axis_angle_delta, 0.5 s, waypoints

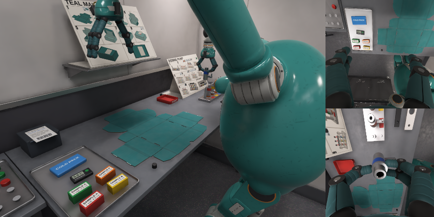R 415 -340 213, -1 -2 -100, -100 -1 1, 24, tips 0 -23 129, 12 18 131, -12 18 132. L 395 378 398, 1 0 -100, 0 -100 0, 126, tips 0 75 145, 12 -74 147, -12 -74 147. Base. Camera -119 773 461, 57 -72 -38, -78 -62 0

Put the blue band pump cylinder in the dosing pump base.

right position: 0.1 -0.1 0.2; rotation: -0.43 -0.21 0.88 0.4; gripper: 0.9; thumb: 0.0 1.3 -0.5; index: 0.0 -1.2 -0.7; middle: 0.0 -1.3 -0.7
left position: 0.0 -0.1 0.0; rotation: -0.47 -0.88 0.06 0.1
base: -3.1 -8.5 0.0
